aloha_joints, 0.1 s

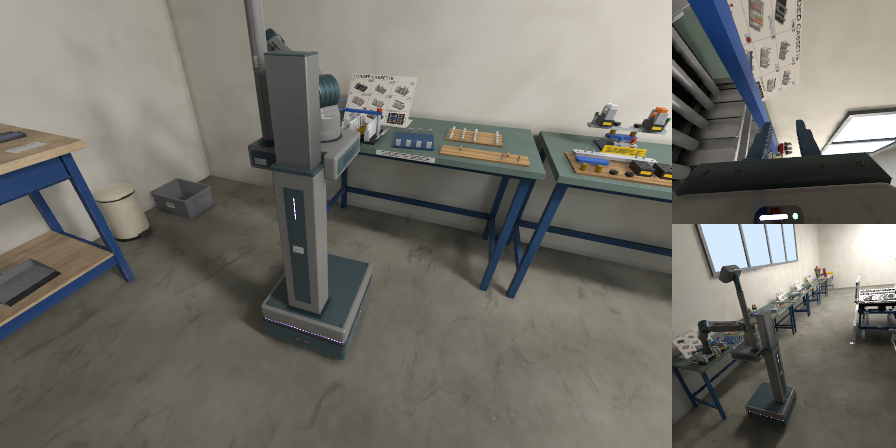R joints -61 65 -34 112 -94 59 87, 608 98 176, 79 -61 0, 0 0 100, 34. Torso joints 610. Base. Camera -1029 -459 569, 77 28 -57, 34 -94 0
[-1.068, 1.143, -0.602, 1.962, -1.643, 1.025, 1.510, 0.31, 0.610, 0.000, 0.000, 0.000]

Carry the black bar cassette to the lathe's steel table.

[-1.053, 1.205, -0.578, 1.928, -1.631, 1.033, 1.539, 0.31, 0.610, 0.000, 0.000, 0.000]
